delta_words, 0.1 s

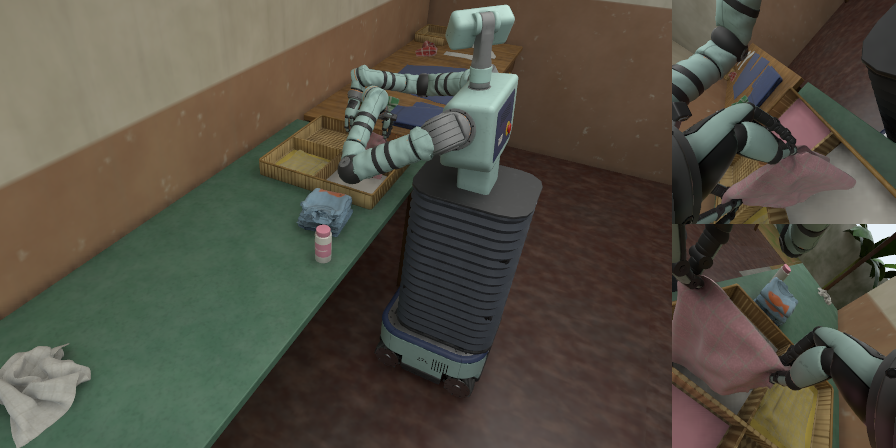R 76 830 1710, 0 100 0, -47 0 -88, 0, tips 11 29 105, 18 40 105, 4 42 106. L 202 817 1643, 0 100 -1, -47 -1 -88, 0, tips 13 -34 104, 18 -44 105, 3 -38 105. Base. Camera 1016, 1 60 80, 100 -2 0

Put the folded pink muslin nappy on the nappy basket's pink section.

R right 12 down 8 away 20t506533484i497481490m500488493 L right 11 down 7 away 20 tipaway 0t504473486i498516491m502510494 B500500500
